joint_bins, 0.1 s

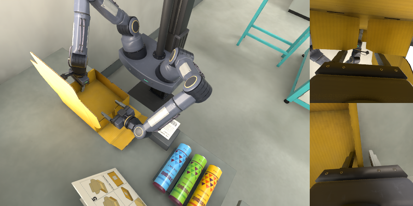R joints -8 40 1 103 -49 43 46, 497 -186 21, 16 -16 -97, -3 -99 16, 45. L joints 30 53 23 90 42 65 49, 501 87 93, -1 -98 -20, 100 -1 0, 84. Torso joints 436. Base. Camera 785 490 927, -47 -26 -84, -62 78 11

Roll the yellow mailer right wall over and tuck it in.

133 125 133 128 133 126 121 82 129 120 124 126 123 134 134 207 128 128 128 128
